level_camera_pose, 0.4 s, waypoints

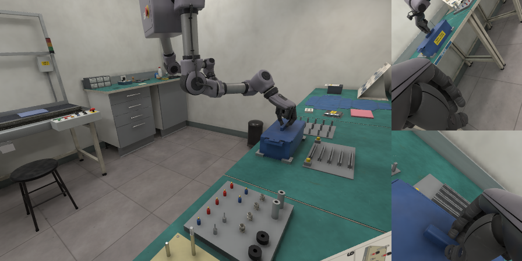R 386 309 829, 4 100 -5, 79 -7 -61, 9, tips 15 33 124, 21 56 125, 5 57 125, -12 43 56, -28 41 51. L 123 293 1470, 8 99 -7, -29 9 95, 8, tips 15 -35 124, 21 -58 125, 5 -58 125, -11 -40 66, -27 -38 59. Base. Camera 427, -2 36 93, 100 6 0
R596577457504600495579493439009t500500500i500500500m500500500r500500500l500500500 L531573618508599493471509595008t500500500i500500500m500500500r500500500l500500500 B500500500

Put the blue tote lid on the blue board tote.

R597578457504600494579493439000t503517494i499488495m500496498 L531573617508599493471509595008l499500500
